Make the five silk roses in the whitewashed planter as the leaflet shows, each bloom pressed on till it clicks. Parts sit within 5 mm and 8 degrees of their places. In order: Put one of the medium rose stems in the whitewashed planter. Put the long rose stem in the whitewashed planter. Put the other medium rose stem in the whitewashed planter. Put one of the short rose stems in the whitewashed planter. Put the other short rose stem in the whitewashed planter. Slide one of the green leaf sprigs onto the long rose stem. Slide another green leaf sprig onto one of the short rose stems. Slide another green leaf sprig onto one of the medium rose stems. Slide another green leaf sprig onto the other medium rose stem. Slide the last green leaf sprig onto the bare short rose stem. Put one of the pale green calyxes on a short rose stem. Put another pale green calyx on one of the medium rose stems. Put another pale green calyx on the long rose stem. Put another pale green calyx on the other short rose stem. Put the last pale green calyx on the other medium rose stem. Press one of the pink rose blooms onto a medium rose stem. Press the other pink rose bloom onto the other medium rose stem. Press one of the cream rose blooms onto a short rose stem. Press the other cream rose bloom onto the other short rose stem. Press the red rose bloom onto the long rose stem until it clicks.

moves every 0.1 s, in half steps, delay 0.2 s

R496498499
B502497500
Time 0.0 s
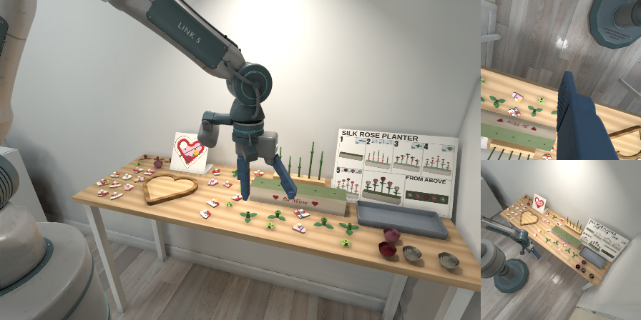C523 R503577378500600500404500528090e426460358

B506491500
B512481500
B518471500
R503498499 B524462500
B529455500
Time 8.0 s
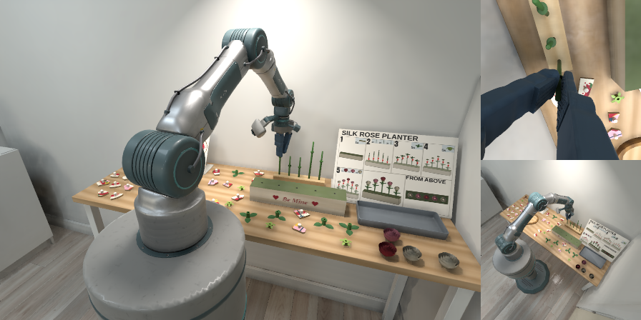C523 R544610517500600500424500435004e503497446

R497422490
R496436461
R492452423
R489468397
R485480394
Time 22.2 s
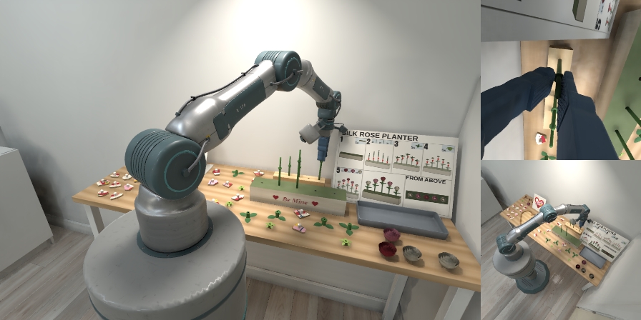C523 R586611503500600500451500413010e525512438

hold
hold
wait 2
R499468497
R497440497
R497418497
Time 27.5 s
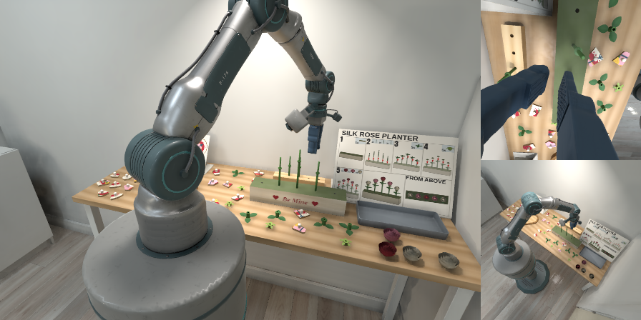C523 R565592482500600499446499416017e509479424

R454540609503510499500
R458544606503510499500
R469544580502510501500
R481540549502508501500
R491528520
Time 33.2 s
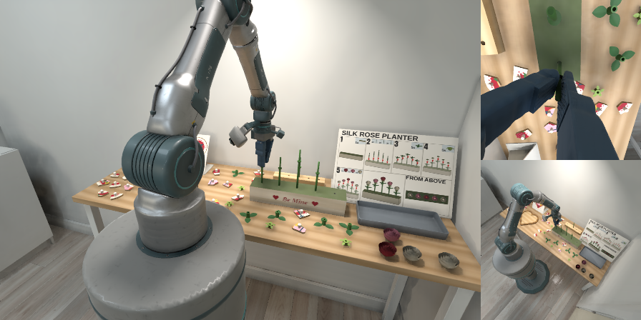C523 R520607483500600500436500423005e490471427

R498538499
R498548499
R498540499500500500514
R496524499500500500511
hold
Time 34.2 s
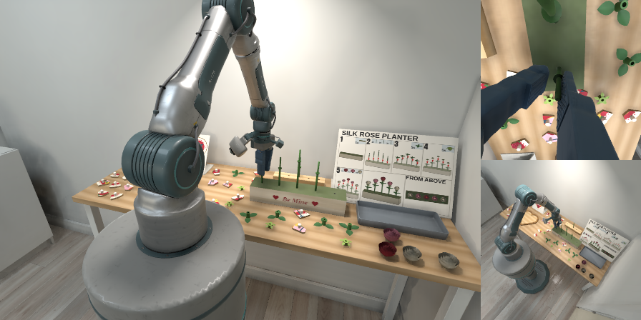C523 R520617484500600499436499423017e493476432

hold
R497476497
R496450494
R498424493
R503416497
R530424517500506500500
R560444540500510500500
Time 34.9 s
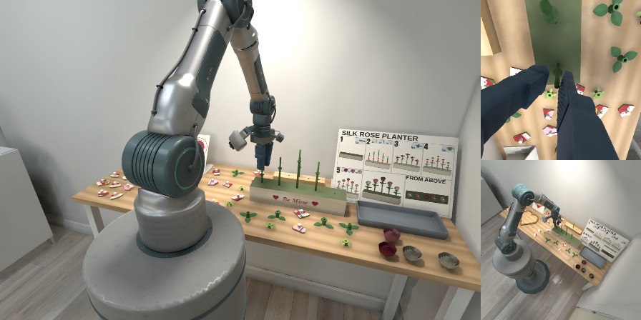C523 R520606483500600500436500423017e489470426

R588472559500512500500
R598496565500510500500
R602512566500510500500
R603518564501510498500
R601526562501512498500
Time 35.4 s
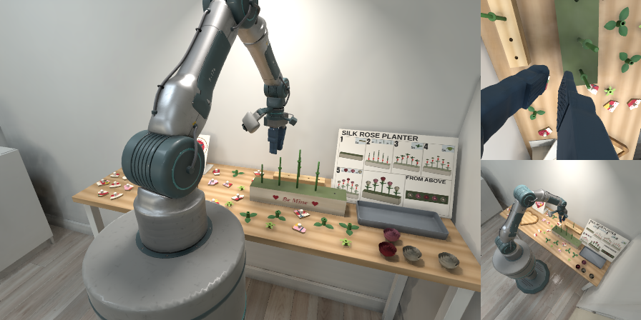C523 R541598497499600499430499429017e499478431

R595532556503510499500
R572536542503508499500
R548532527503506497500
R522522516501504496500
R509510510
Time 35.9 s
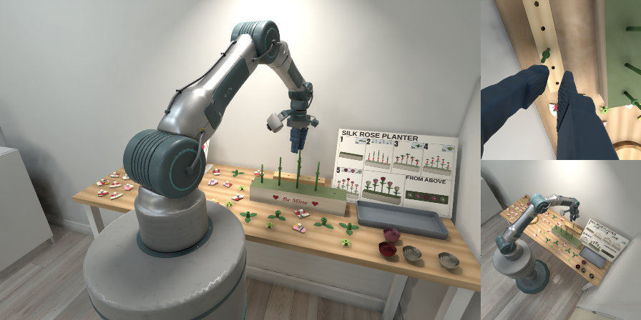C523 R561605509499600499425498434017e512498441

hold
hold
hold
R501526496
R504554493
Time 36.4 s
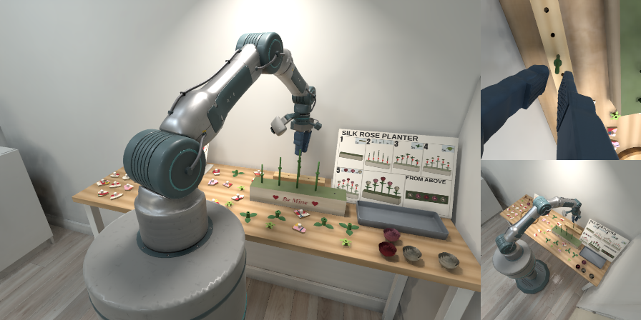C523 R563608511500600500424500435017e512500442

R504570493
R501558498500500500493
R498534499
R500510500
R500496500
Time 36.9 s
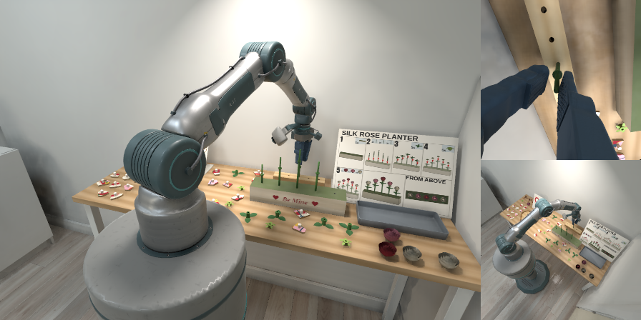C523 R564621510500600499424499435016e515508444

hold
hold
R499498497500500500490
hold
hold
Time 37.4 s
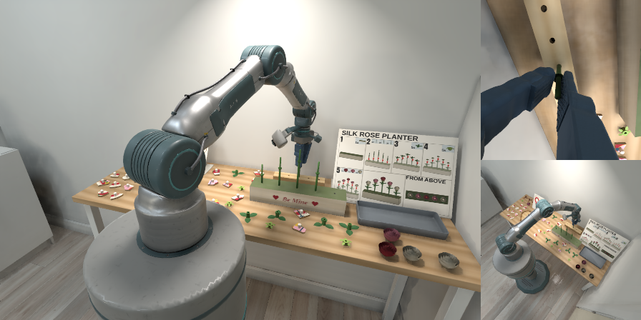C523 R565621510500600500424500435006e515508444

hold
hold
hold
R496462499
R496428499
R498400499
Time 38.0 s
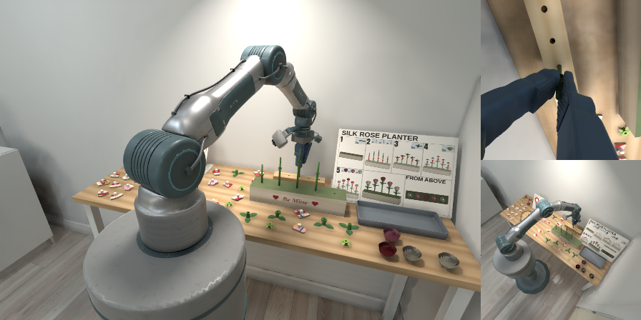C523 R565620510500600500424500435004e515507444

R505404491500500500500
R529422457
R555448417
R575468392
R578478387
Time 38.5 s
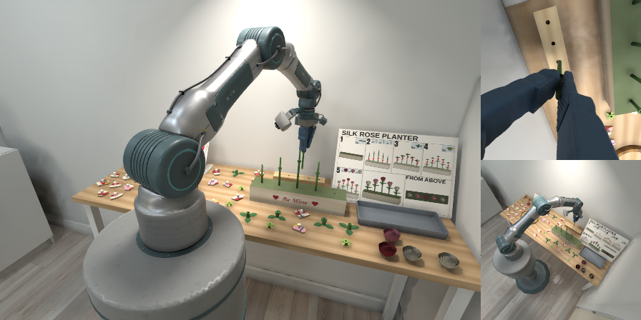C523 R571600503500600500424500435004e515495436

R578490387
R575498390
R557512412
R537522441
R517520470
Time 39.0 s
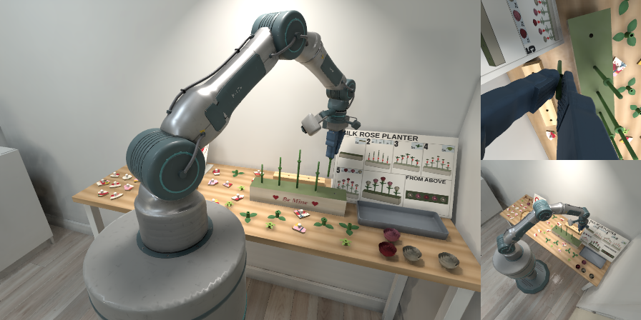C523 R590598476499600501424500435004e524490422

R505510487
R499500496
R497498497
hold
hold
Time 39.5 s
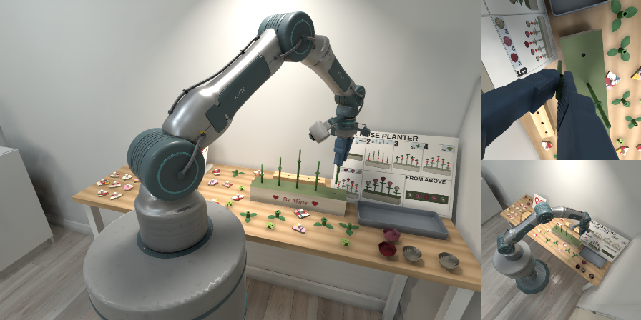C523 R593601472500600500424500435004e526492421

hold
R488498473
R478500448
R476502441
R479504455
R486508472
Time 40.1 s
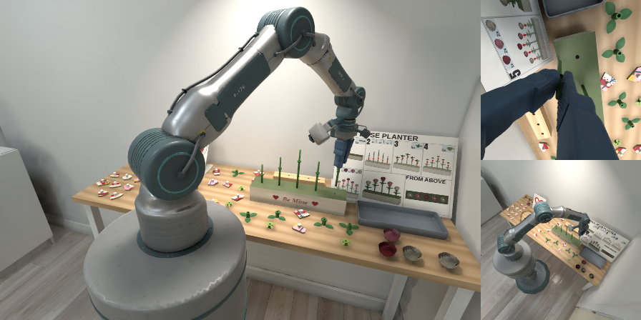C523 R590602465500600500424500435004e524486416

R491510484
R494512492
R496516494
R497512497
hold
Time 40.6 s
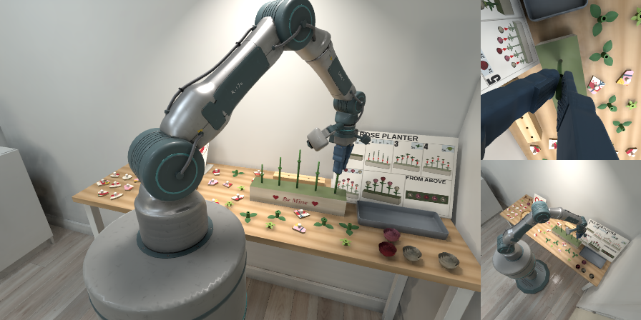C523 R588605460500600500424500435004e525486415

R498498499
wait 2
R496516499
R496536499
R496546499
R496538499500500500514
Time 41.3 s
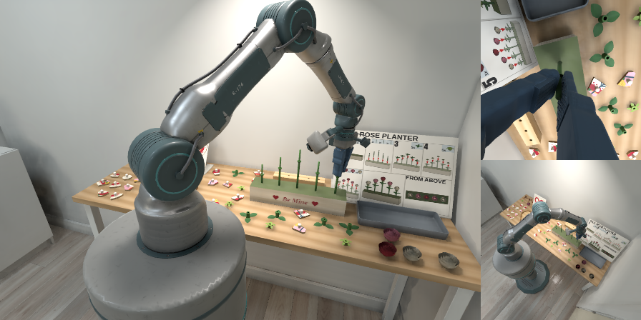C523 R588609460500600500424499435004e526488416

R496522499500500500511
hold
hold
hold
hold
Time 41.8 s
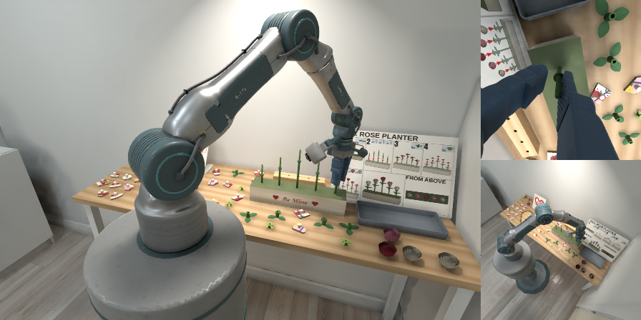C523 R588616460500600500424499435020e528491418

hold
hold
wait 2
R497476497
R495450496
R495424496
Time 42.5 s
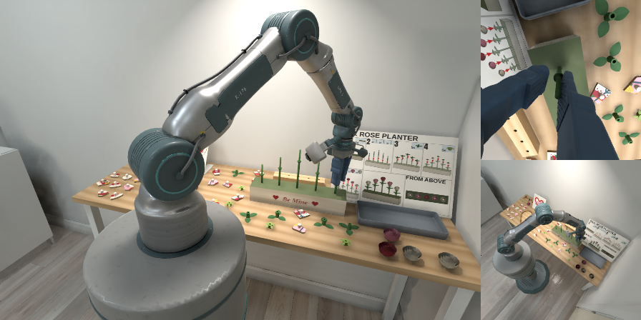C523 R588616460499600500424499435017e527490417

R490418492500504500500
R472436469499522504500
R450466441496544507506
R441508425495558509500
R442544428494562511500
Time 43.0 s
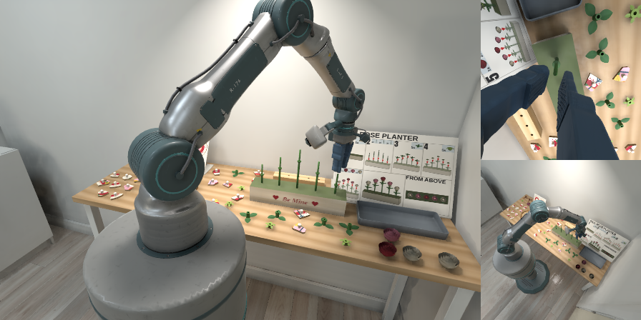C523 R584600456498600499418498443017e521479411

R452582442495564513500
R466602457498564512500
R473612468498560512500
R477608475499556510500
R482586485502544507500
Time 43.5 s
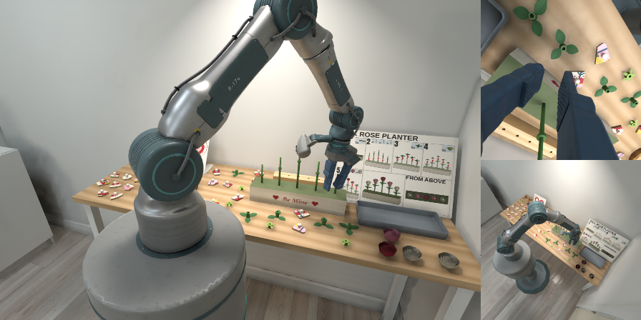C523 R573617442488599500401488495023e527484409

R488558492503530505500
R494528494501516503500
R495514496500508500500
hold
hold
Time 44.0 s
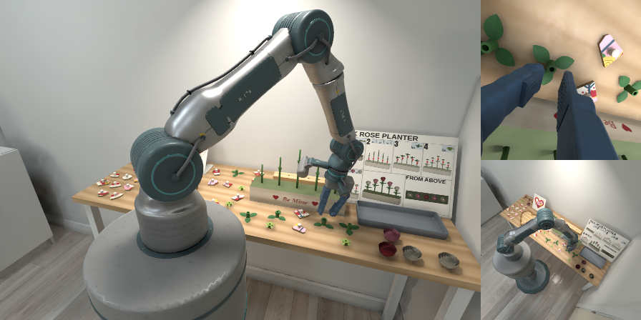C523 R570635438483598504405482524023e534492410

hold
R497514495
R496530492
R496538494
R499532497500500500493
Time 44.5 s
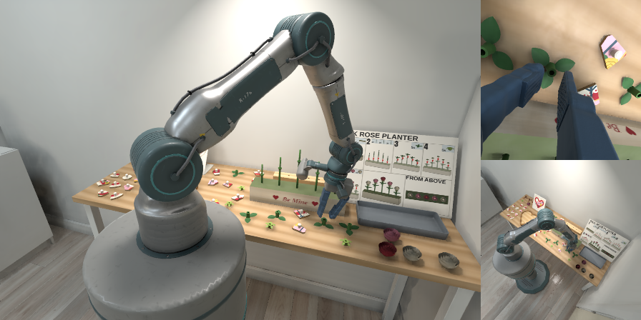C523 R570638438483598504405483525023e535495411

R501518498
R501506498
hold
R498496499501500498477
hold
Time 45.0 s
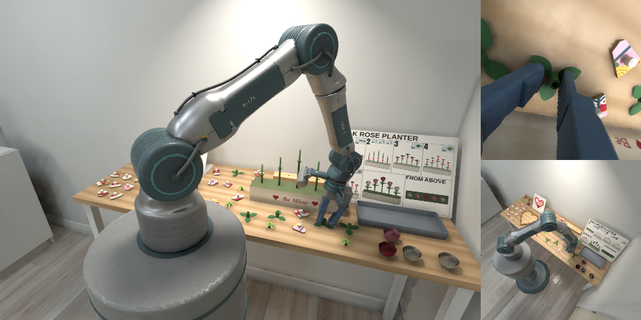C523 R570643438483598504405483525022e537498411

hold
hold
R499498497
hold
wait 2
R501462498500492500500
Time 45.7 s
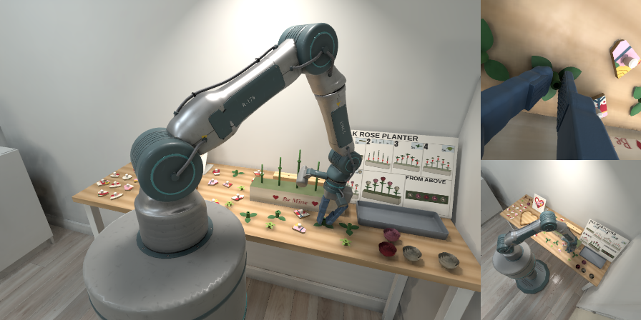C523 R570643438483599504405483524012e537498411

R501422498500482500500
R498388499500472500500
R491380501499466502500
R489374509499462502500
R486372516499462502500
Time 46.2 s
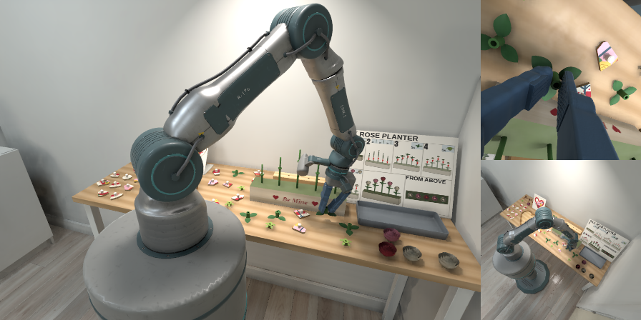C523 R570621438483599501402483504012e529486408

R481376525499460502500
R478380535499458502500
R473386550499458502500
R467390561498460499500
R460404575498460499500
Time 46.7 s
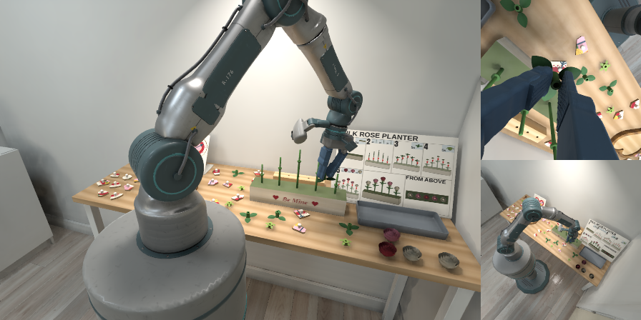C523 R566594445483599496405483473012e514471406

R452422585500460500500
R447450594499456502500
R447476594501452503500
R458506572501460503500
R473524543502472501500
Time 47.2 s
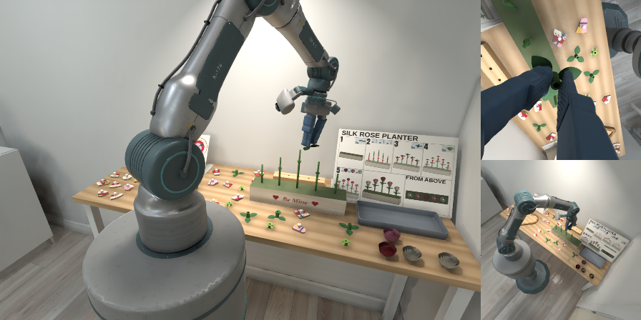C523 R554577467487598489422483440012e504469414

R485524518502486501500
R491514508500494500500
R495504503500498500500
hold
hold
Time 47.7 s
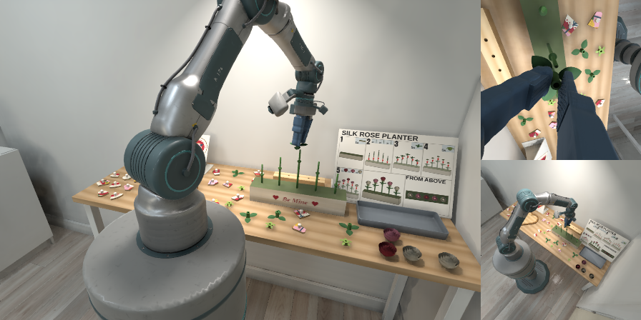C523 R551582473488598487431482430012e503472419

hold
R503498491
R507500485
R508502484
R504506489
R500512494
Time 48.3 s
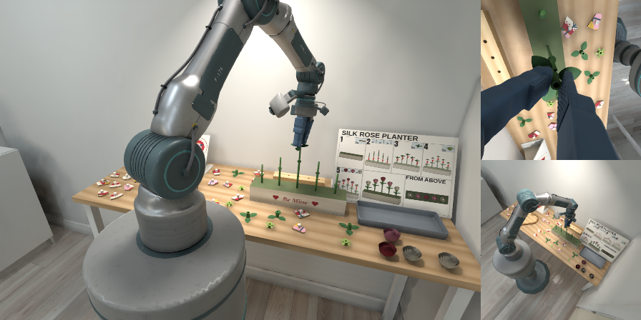C523 R552583471487598487431482430012e504472418

R497516497
R496512499
hold
hold
hold
